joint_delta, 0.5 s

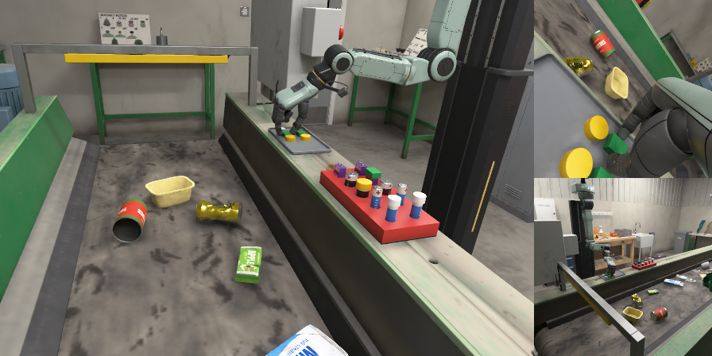R joints 1 -3 102 -13 -59 -4, 570 -46 225, 4 -26 -96, 100 1 3, 11, tips 20 35 149, 21 77 151, 8 53 89, -13 48 79. Torso joints 827. Base. Camera 997 1055 590, -29 -86 -41, -95 30 5

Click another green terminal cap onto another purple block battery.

R500500499500502500489t501516495i502483494m500500496r500500496 B500500500
